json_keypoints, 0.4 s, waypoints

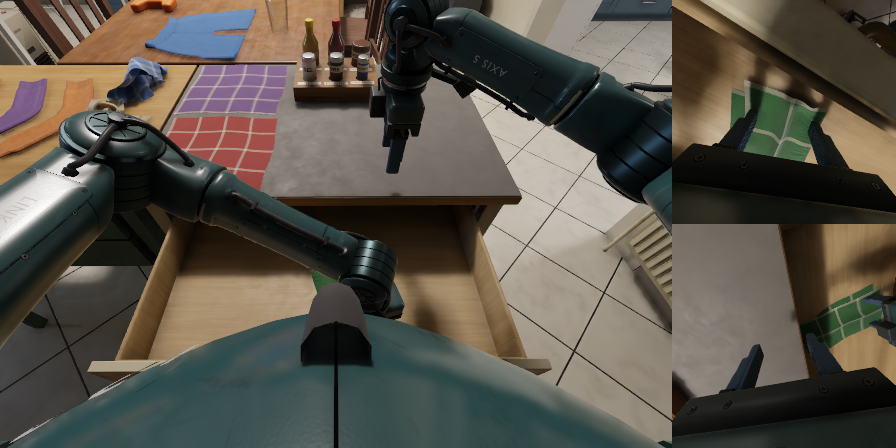R 532 -95 831, 0 1 -100, -100 0 0, 61. L 288 -41 639, 0 0 -100, -28 96 0, 71. Base. Head 0 52. Camera 104 0 1177, 62 0 -79, 0 -100 0
{"right": {"points": [532.0, -96.3, 951.1, 572.3, -95.4, 831.1, 491.3, -95.1, 831.2]}, "left": {"points": [288.5, -40.4, 758.8, 275.2, 2.7, 638.6, 301.0, -84.5, 638.9]}, "base": [0.0, 0.0, 0.000], "head": [0.000, 0.908]}

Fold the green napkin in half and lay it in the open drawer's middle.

{"right": {"points": [532.6, -97.0, 951.9, 572.8, -96.1, 831.9, 491.8, -95.8, 832.0]}, "left": {"points": [288.4, -40.2, 757.4, 272.8, 8.5, 637.3, 303.2, -89.8, 637.6]}, "base": [0.2, 0.4, 0.001], "head": [0.001, 0.908]}
